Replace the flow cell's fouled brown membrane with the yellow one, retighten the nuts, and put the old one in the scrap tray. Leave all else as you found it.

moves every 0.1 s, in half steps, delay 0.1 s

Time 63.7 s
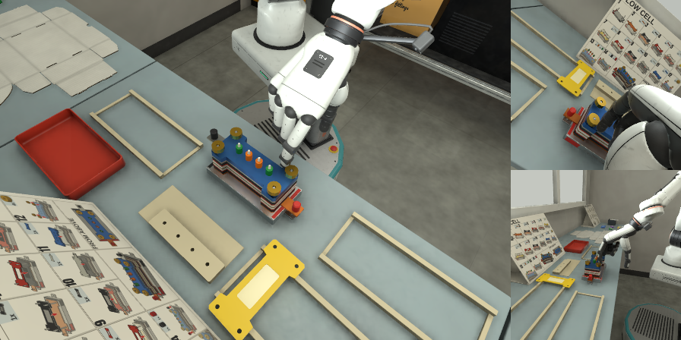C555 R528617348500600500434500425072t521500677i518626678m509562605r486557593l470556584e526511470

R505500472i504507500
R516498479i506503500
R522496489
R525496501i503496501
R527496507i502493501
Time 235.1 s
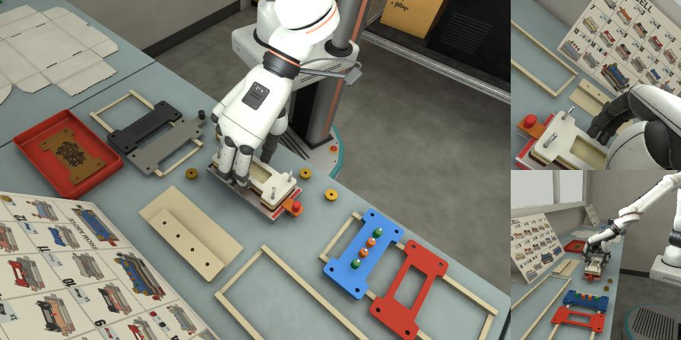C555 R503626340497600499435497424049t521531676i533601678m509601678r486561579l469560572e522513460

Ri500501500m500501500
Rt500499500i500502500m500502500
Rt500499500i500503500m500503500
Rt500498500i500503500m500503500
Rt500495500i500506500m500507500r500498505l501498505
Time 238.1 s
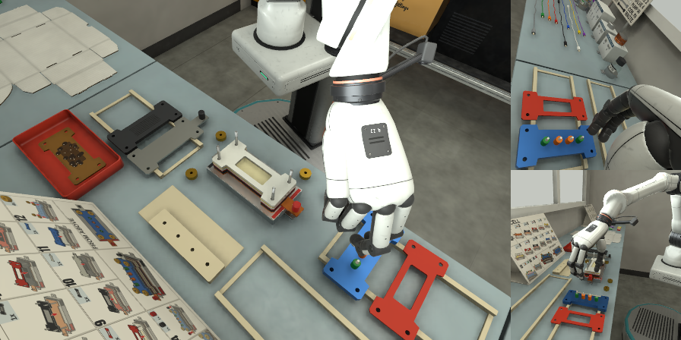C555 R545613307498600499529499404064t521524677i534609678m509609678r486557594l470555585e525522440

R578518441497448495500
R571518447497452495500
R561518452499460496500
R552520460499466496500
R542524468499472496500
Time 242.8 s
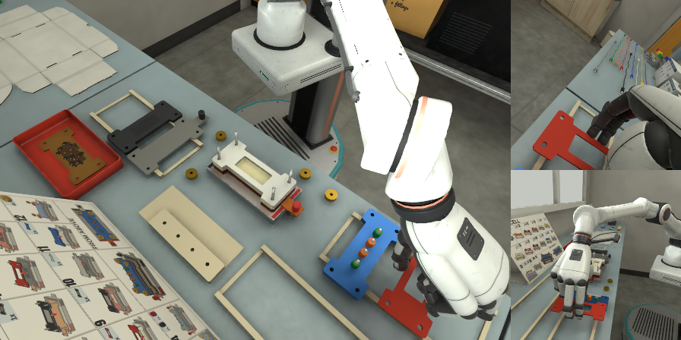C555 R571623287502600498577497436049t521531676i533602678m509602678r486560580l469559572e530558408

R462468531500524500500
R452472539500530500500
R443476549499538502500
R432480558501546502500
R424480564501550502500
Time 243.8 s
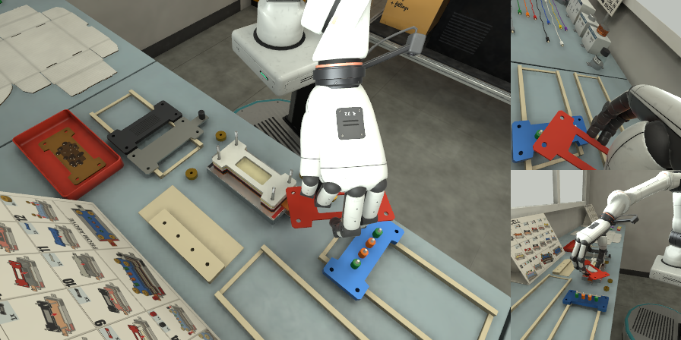C555 R535610315502600496504496400049t521531676i533601678m509602678r486560580l469559572e524519447

R413484567503556505500
R413490567503558503500
R408496572503562503500
R416506566503556505500
R429514553505546505500
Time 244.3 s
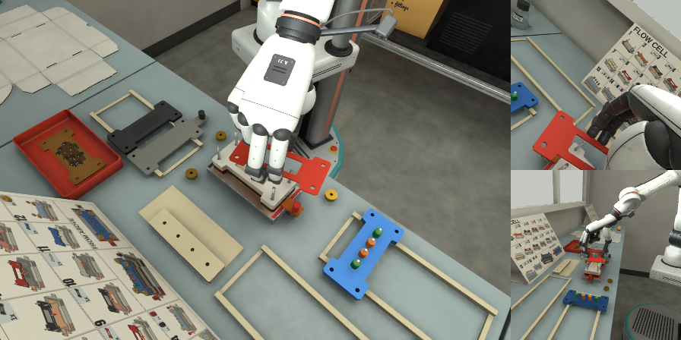C555 R511608334501600496450497413049t521531676i533601678m509602678r486560580l469559572e522512465

R453524535505530505500
R479530517503514503500
R494522507
hold
R499500502501500502500
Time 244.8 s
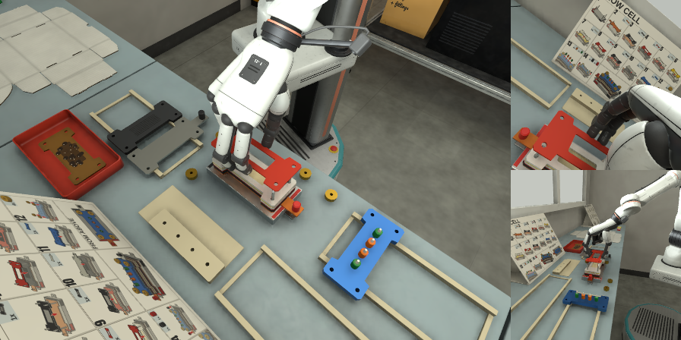C555 R503614341500600497435498424049t521531676i533601678m509602678r486560580l469559572e522512467

hold
hold
R498496499
R498496501501502502500
R498500501
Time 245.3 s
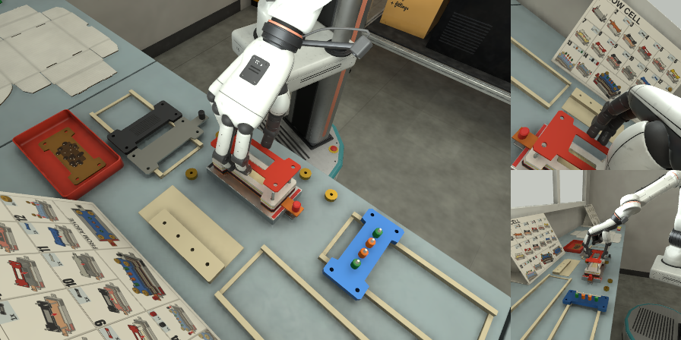C555 R503614341499600498435498424049t521531676i533601678m509602678r486560580l469559572e522512466

R498502501
R498506501
R499508504
R499510504
R499508502
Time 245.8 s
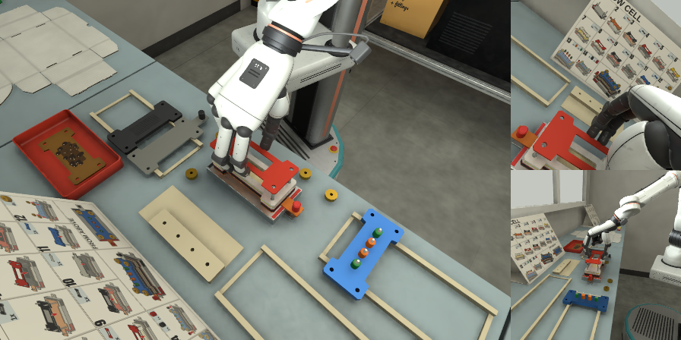C555 R502616341498600499434498425049t521531676i533601678m509602678r486560580l469559572e522512465

R499508502
R499510502
R499510502
R499510502
R499508502
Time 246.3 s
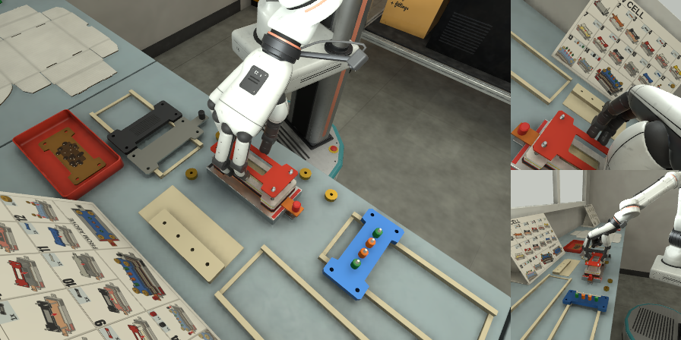C555 R502619341498600499434498425049t521531676i533601678m509602678r486560580l469559572e522512464

R499508502498500499500
R499510502
R499498502
hold
hold
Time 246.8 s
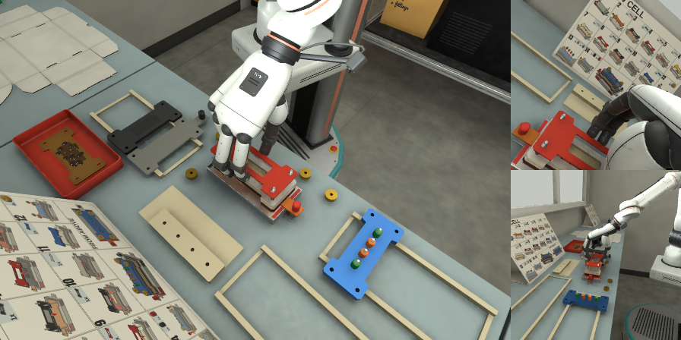C555 R502620341498600498434497425049t521531676i533601678m509601678r486560580l469559572e522512464

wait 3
R498500501
hold
R498500499
R500500500
R502500501
R501500502
R501500504
hold
R499498504
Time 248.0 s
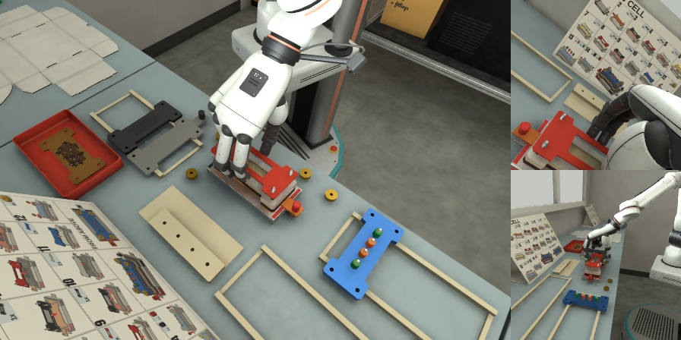C555 R502620341498600498434497425049t521530676i533601678m509601678r486560580l469559572e522512464

hold
R497498503
R496498501
hold
R498498499
hold
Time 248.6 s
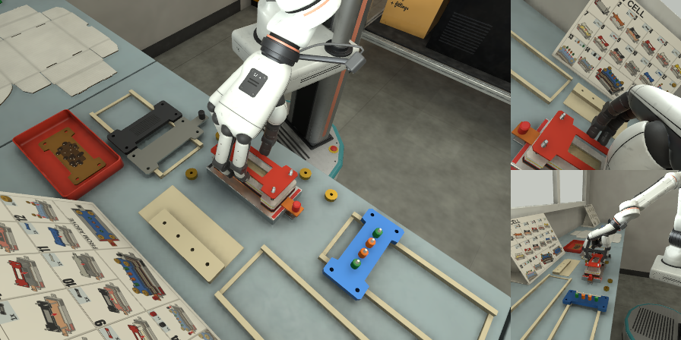C555 R502620341498600498434497425049t521530676i533601678m509601678r486560580l469559572e522512464

R501498502
hold
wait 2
R499500502
R499504502
R499508502
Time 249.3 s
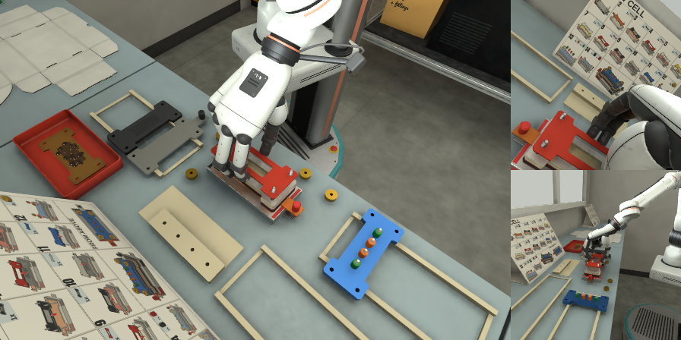C555 R502620341498600498434497425049t521530676i533601678m509601678r486560580l469559572e522512464

R499510502
R499508502
R499506502
R499508502
R499508502
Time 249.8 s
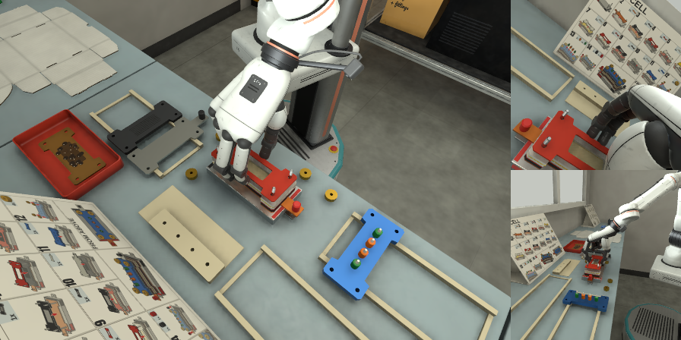C555 R502623341498600498434497425049t521530676i533601678m509601678r486560580l469559572e522513462

R501506502
hold
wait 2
Rt501507499i500497499m500497499
Rt500501500i500499500m500499500
Rt500499500i500501500m500501500
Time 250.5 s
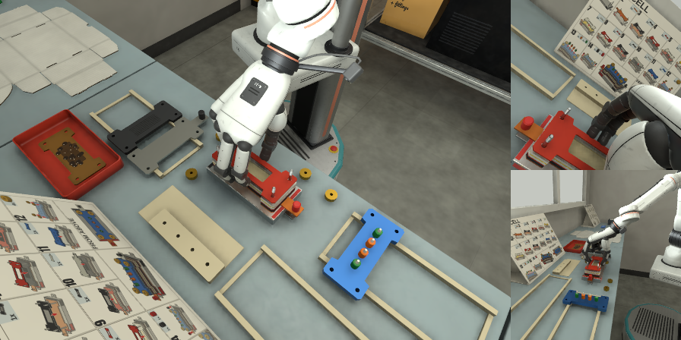C555 R502625341498600498434497425049t521530676i533601678m509601678r486560580l469559572e522513462

Rt500498500i500502500m500502500
Rt500498500i500502500m500503500
Rt500498500i500503500m500503500
Rt500495500i500506500m500506500r500500504l500500503
Rt500496500r500498505l500498505
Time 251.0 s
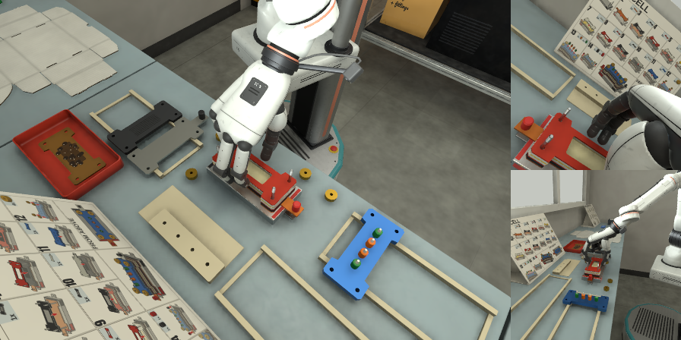C555 R502625341498600498434497425057t521527677i534605678m509605678r486560580l469559572e522513462

Rr500497511l501497509
Rr500498508
Rr500499506l500500504
Rr500500503l500500503
R499488502r500500503
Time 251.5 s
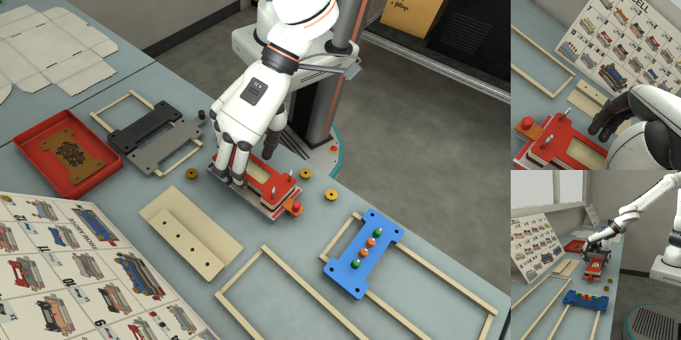C555 R502625341498600498434497425064t521523677i534609678m509609678r486557591l469556582e522513462

R499474502
R499462502l501499501
R499454502
R496448505500502500500
R489448509502508501500
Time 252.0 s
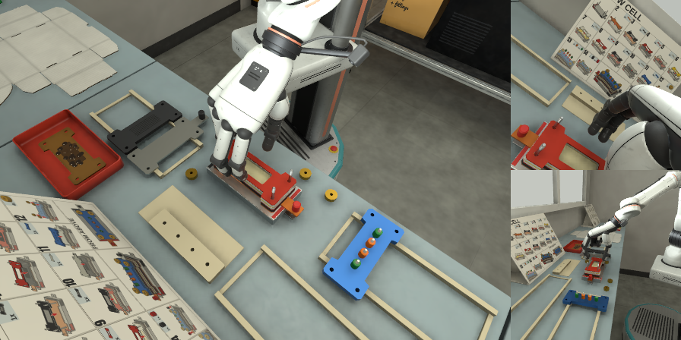C555 R502616341498600498434497425065t521523677i534609678m509609678r486557594l470555584e522512465

R469456521500522500500
R443472534500538500500
R418486548502554501500
R402494556502568501500
R394506560502574501500
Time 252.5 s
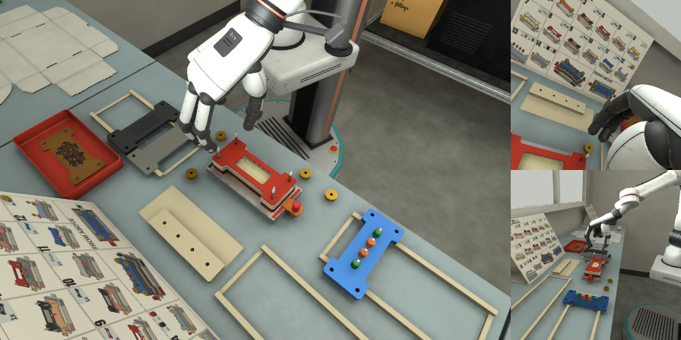C555 R488608349498600499413497452065t521523677i534609678m509609678r486557594l470555584e522511469

R394522562502572501500
R394536560501572502500
R396544563503572503500
R398548561503570503500
R399548559503570503500
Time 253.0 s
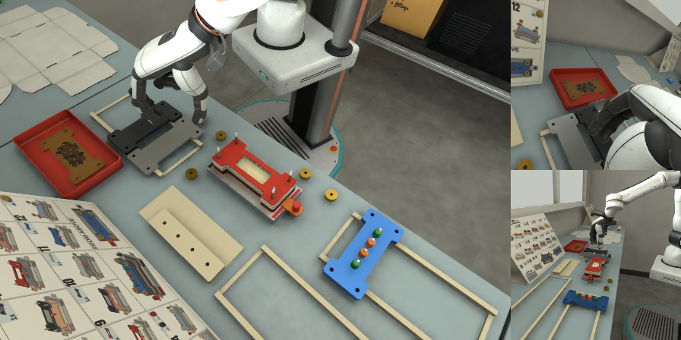C555 R460616366499600500402499518065t521523677i534609678m509609678r486557594l470555584e517514460

R406544555503564503500
R420542549502554501500
R443534534501538502500
R465528523501524502500
R484518512501512502500
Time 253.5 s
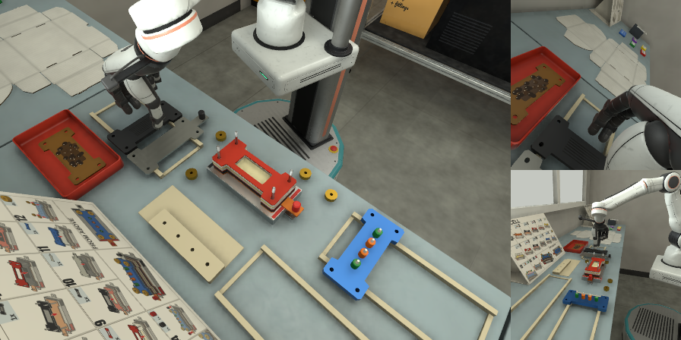C555 R439627377499600501422499562065t521523677i534609678m509610678r486557594l470555584e506520448

R494508507
hold
hold
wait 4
R501498504
hold
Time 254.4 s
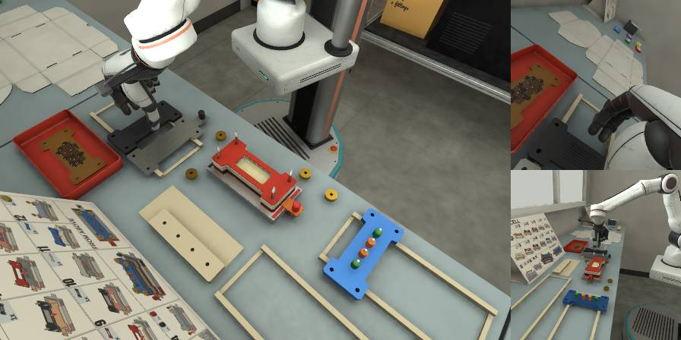C555 R438629378498600502424497565065t521523677i534609678m509610678r486557594l470555584e505521446

hold
hold
R499506502500502500500t500501500m500499500
R499516502t501505500i500498500m500497499r500500499l500501499
R499524502t500502500m500497500r499500500l500500501
R499524502t500503500m500498500l500501500
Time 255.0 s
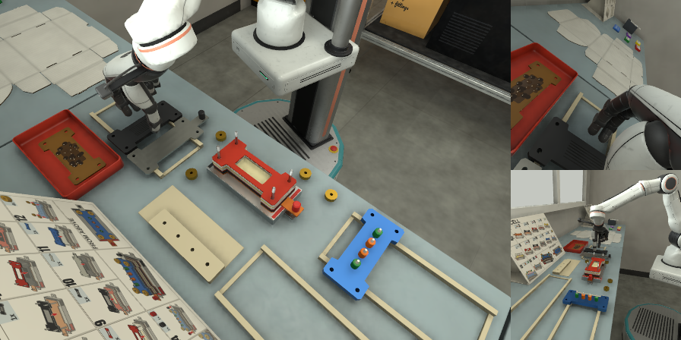C555 R438630378498600502425497566063t521525677i534609678m509608678r486557594l470555584e504522445

R501520502t500507499i500496499m500496499r500501497l500500498
R501514502t500502500i500499500m500499500r501500500l501500500
R501508504t500499500i500499500
R499502504r500500502
Rl500500501
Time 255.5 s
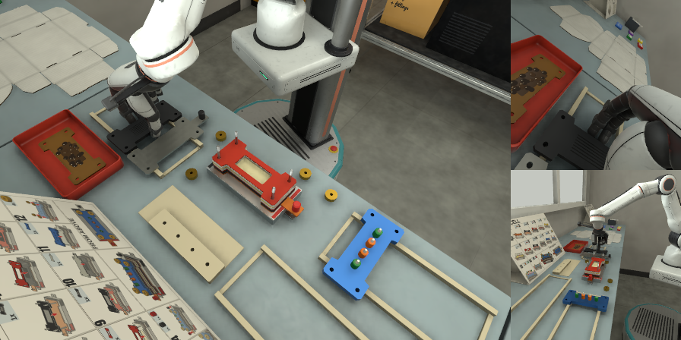C555 R438636378498600502424497565055t521529676i534606678m509605678r486557593l470555584e503523443

hold
R501498502t500503500i500498500m500497500
Rt500508500i500492500m500491500
Rt500512500i500489500m500488500
Rt501500500i500498500m500499500
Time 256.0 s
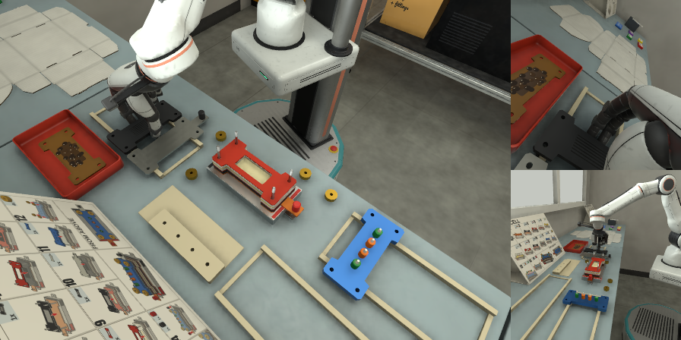C555 R438636378498600502425497566050t521530677i534602678m509602679r486557594l470555585e503523443

Rt501507498m500498498r500500498l500500498
Rt501515497i499498499m500496497r500500496l501500496
Rt501519496i499494498m500492497r500500496
Rt501517497r500500496l501501496
Rt501517496i499491498m500490497r500500496l501501496
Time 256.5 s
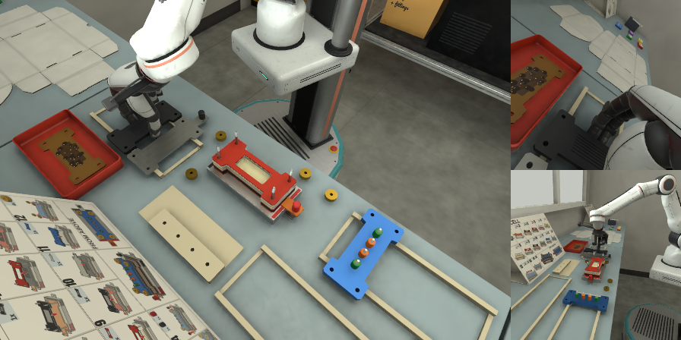C555 R438636378498600502424497566049t522532676i534602678m509602678r486557590l470555581e503523443

R499496502t501517497r500500496
R499492502r500501496l500501497
R499488502r500501496l500501497
R501484502
R501480502r499501496l500501497
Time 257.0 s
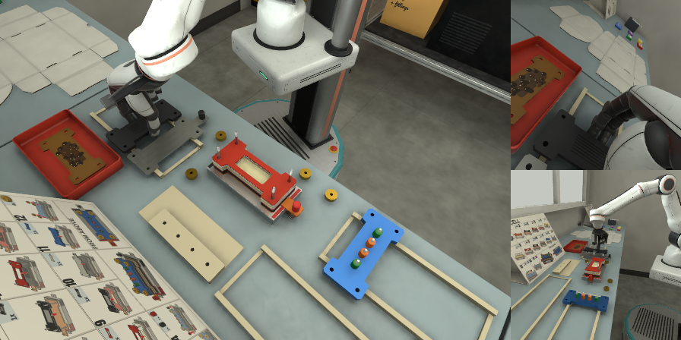C555 R437635378498600502425497566049t522531677i533602678m509601678r486558584l470557576e503523443

R501478502
R499480502
R499484502r500502498l500501499
hold
R501496502
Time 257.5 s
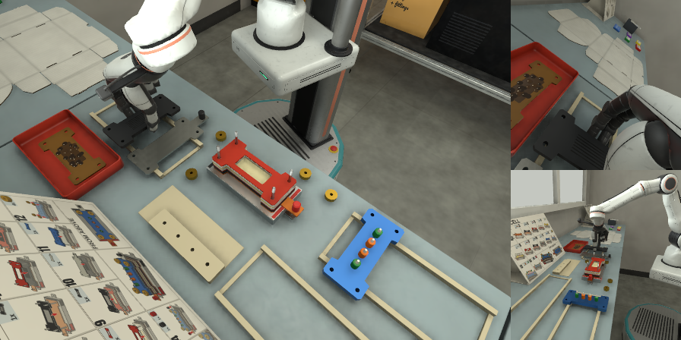C555 R438630378498600502425497566049t522531677i533601678m509601678r486559580l469559573e504522445

hold
hold
R506484500500496500500
R517468492500490500500
R538456481500474500500
R560454469500458500500
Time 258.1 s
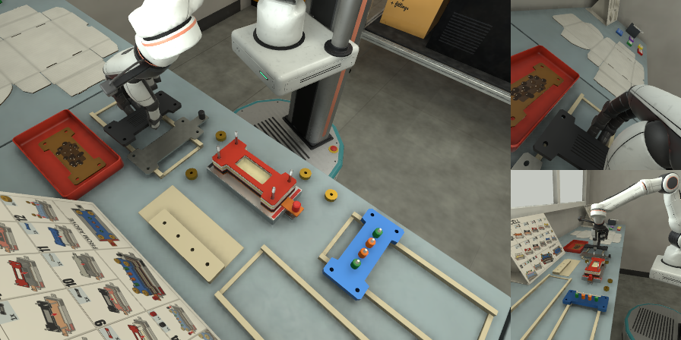C555 R440626376498600502420497561049t522531677i533602678m509602678r486560580l469559572e505521446

R582450456500446500500
R595446447498434499500
R602446445499428498500
R604450447499430498500
R609460443499426498500
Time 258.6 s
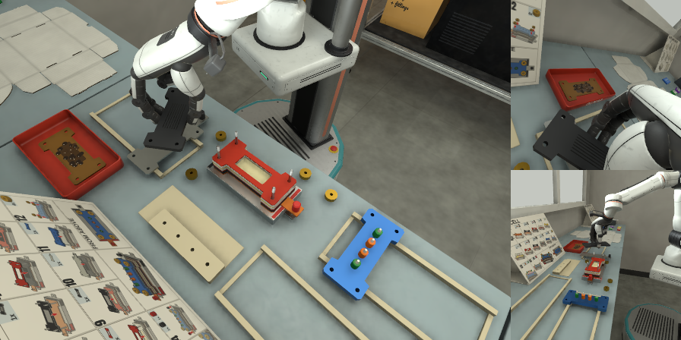C555 R464613363497600501400497506049t522531677i533601678m509601678r486560580l469559572e516514459

R610474441499424498500
R608486438499424498500
R603496443499428498500
R591504448497436495500
R571512461497450495500
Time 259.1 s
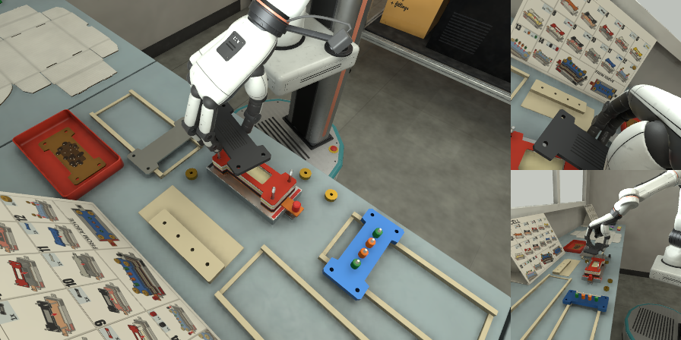C555 R494609346496600501420498440049t522531677i533601678m509601678r486560580l469559572e522511467

R544522477497468497500
R520526489497484497500
R505518497
hold
hold
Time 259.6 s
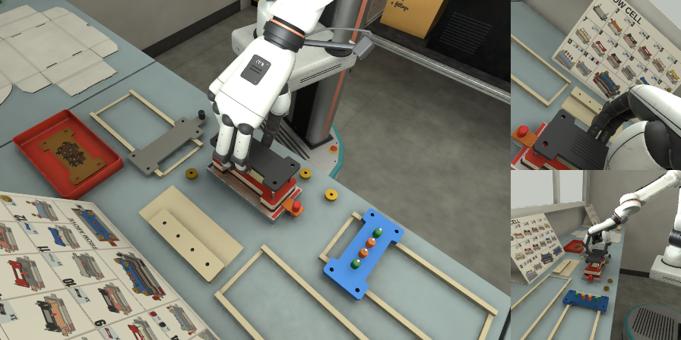C555 R503614341498600500435498424049t522531677i533601678m509601678r486560580l469559572e522512466

hold
R499498502t500518496i500493499m499491498r499501499
hold
hold
R500500500
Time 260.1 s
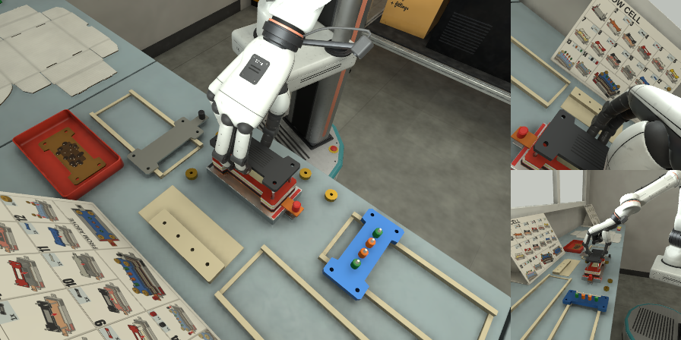C555 R502614341498600499434498425049t521532676i534602678m509602678r485560579l469559572e522512466

R500504500499500498500
R499506502
R499508502500500500500
R501508502
R501508502
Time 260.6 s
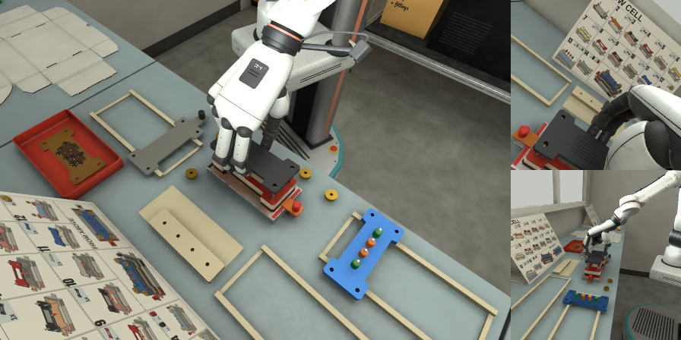C555 R503616341499600499434499425049t521532676i534602678m509602678r485560579l469559572e522512465

R499508502
R499508502
R499508502
R499508502
R499508502
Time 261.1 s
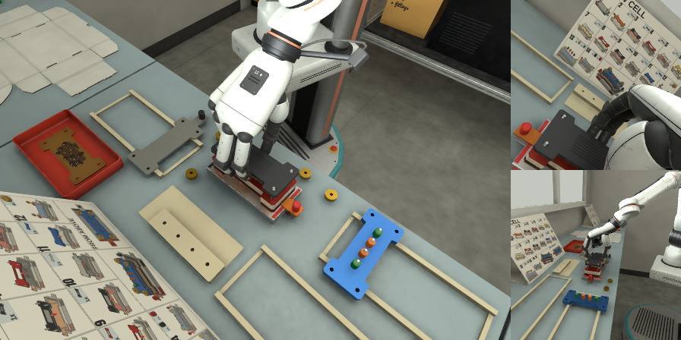C555 R503619341499600499434499425049t521532676i534602678m509602678r485560579l469559572e522512464

R499508502
R499508502
R499508502
R499508502
R501508502
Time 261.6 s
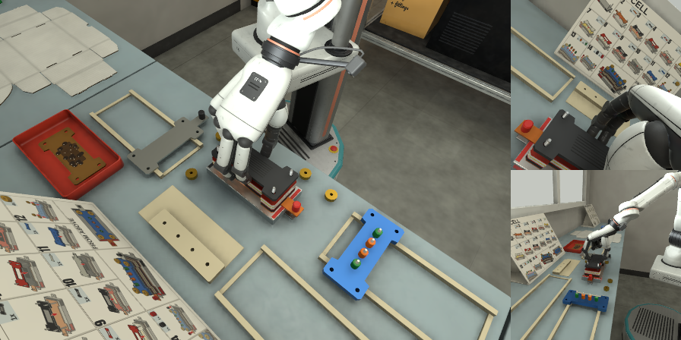C555 R503622341499600499434499425049t521532676i534602678m509602678r485560579l469559572e522513462

R501508502
R499506502
R499502502
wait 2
Rt501509499i499496500m500495499
Rt501500500i500499500m500499500
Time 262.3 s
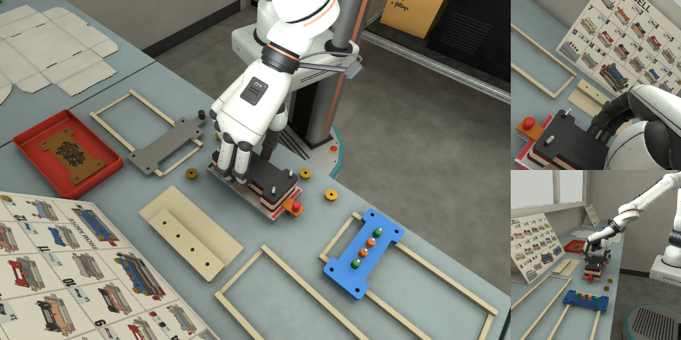C555 R503624341499600499434499425049t521532676i534602678m509602678r485560579l469559572e522513462

Rt500499500i500501500m500501500
Rt500499500i500502500m500502500
Rt500499500i500503500m500503500
Rt500498500i500503500m500503500
Rt500494500i500505500m500506500r500500504l501498503
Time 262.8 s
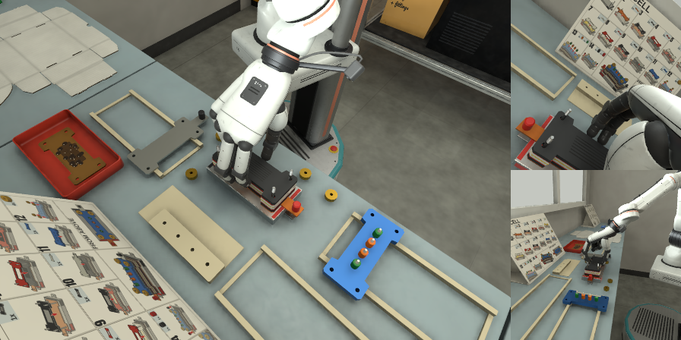C555 R503624341499600499434499425054t521529677i534604678m509604679r485560579l469559572e522513462

Rr500498505l501497505
Rm500503499r500497510l501497508
Rm500500499l500499505
Rr500500505l500500504
Rr500500503l501500502
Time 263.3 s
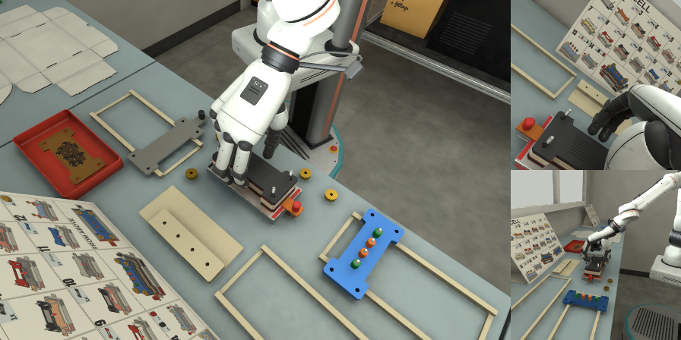C555 R503624341499600499434499425064t521524677i534609678m509610678r486557589l469556580e522513462

R499490504r500500503l501500502
R499476504r500500503l501500502
R499462502r500500502l500500502
R500454500
R497450503500502500500
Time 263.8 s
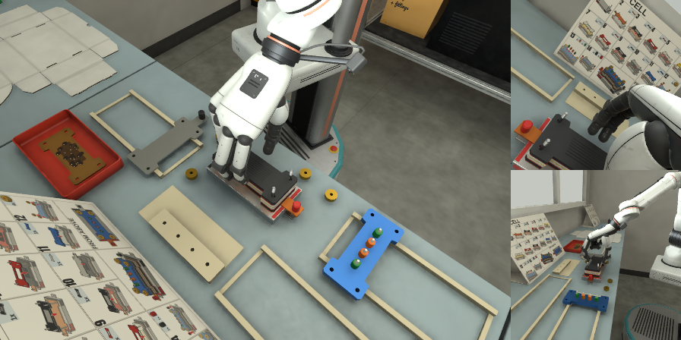C555 R503619341499600499434499425065t521523677i534609678m509610678r486558593l469556583e522512464

R490450508500508500500l501500501
R473460515500524500500
R454476525500544500500
R437490534502558501500
R427496540502566501500
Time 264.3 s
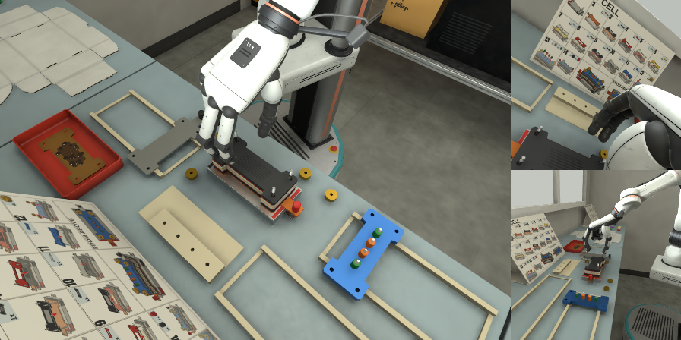C555 R497608344499600499421498438065t521523677i534609678m509610678r486557594l470556585e522512467

R424500541501570502500
R422502543501572502500
R422512543501572502500
R420528540504570501500
R422548541504570501500
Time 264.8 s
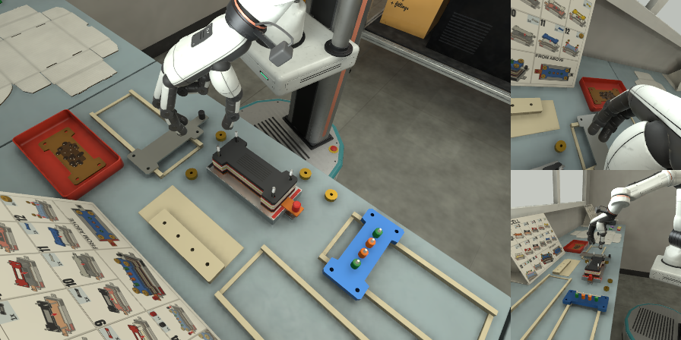C555 R477609355499600499400499500065t521523677i534609678m509610678r486557594l470556585e520514459

R424564541503570503500
R432568537503564503500
R444560530501552502500
R458548524502538501500
R477532516502520501500
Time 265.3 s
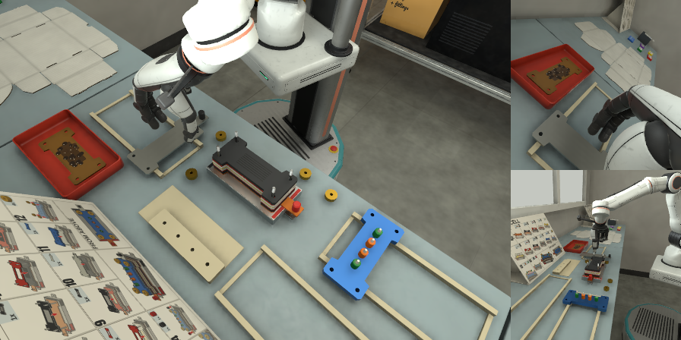C555 R458624364499600501418498557065t521523677i534609678m509610678r486557594l470556585e511522443

R489518509501510502500
R496506505
hold
hold
hold
R499506502t500501500i500499500
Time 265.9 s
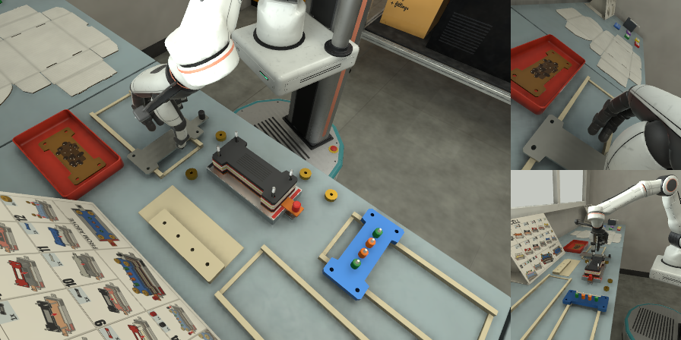C555 R454629366498600502425497566065t521523677i534609678m509610678r486557594l470556585e509524439

R498516501500498500500t500506500i500497500m500498500r500500499l500500499
R497522503t500502500r500499500l500499500
R499524504t500504500
R499520504t500510498i499495499m500495499r500500497l501500498
R501514504t500501500i500499500m500499500r500501500l501500500
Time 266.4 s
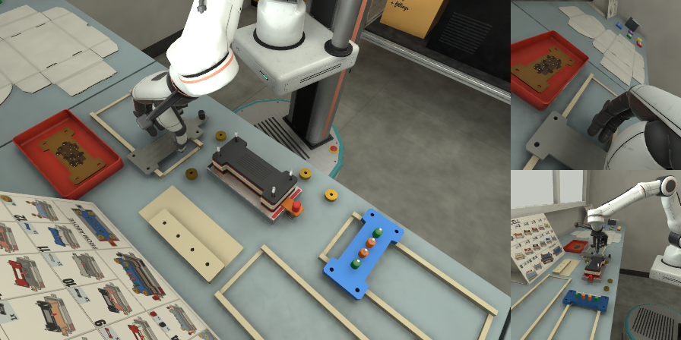C555 R454634366498600502424497565059t521527677i534606678m509608678r486557594l469555585e509526437

R501506502t500498500m500499500r500500501
Rt500495501m500501501r500500502
R499498502i500501500
Rt500499500
Rt500504500i500497500m500497500
Rt500510500i500491500m500492500
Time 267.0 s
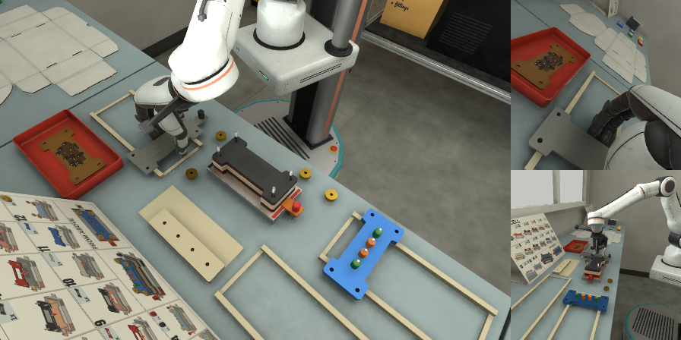C555 R454636366498600502424497565058t521527677i534606678m509606678r486557594l470555585e508526437

Rt500512500i500488500m500488500
Rt500502499i500500499m500499499
Rt501511497i499497498m500497497r500501497l500501498
Rt502522494i498493497m499493496r500500496l501500496
Rt502525494i498489498m499490497r500500496l501501496
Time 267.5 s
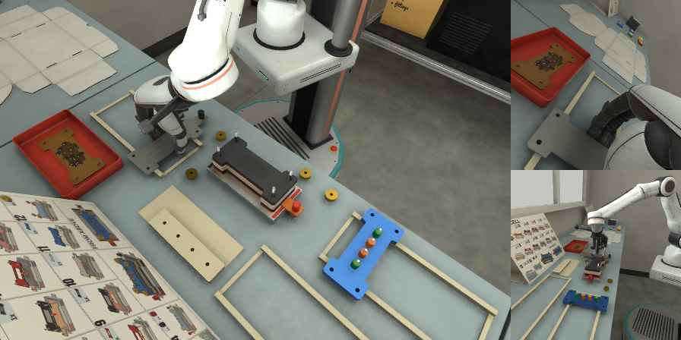C555 R454636366498600502424497565051t521530677i534602678m509602678r486557593l470555584e508526437

Ri499487498m499488497r500500496l501501496
Rm500488497r500500496l501501496
R499494502r500501496
R499492502t502524495r500501496l500501497
R499488502r500501496l500501497
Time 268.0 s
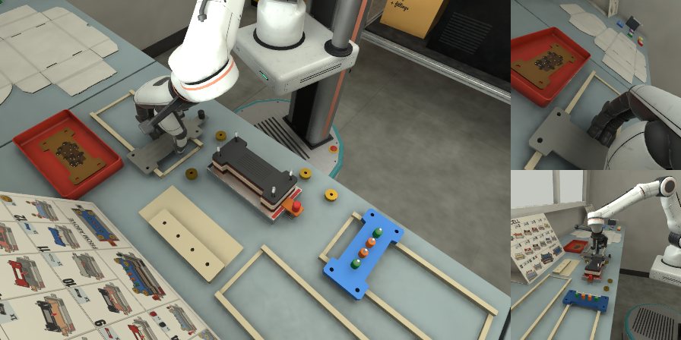C555 R454636366498600502424497565048t522532676i534602678m509602678r486557586l471557578e508526437

R501484502
R501478502r499501497l500501497
R499476502
R499476502r499502498
R499482502
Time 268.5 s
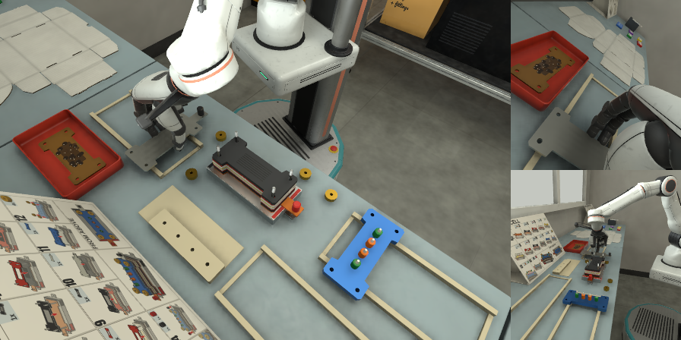C555 R454633366498600502424497565048t522532676i534602678m509602678r486558581l469558573e509525438

Rr500502498l500501499
R501494502
hold
hold
R504482501500496500500
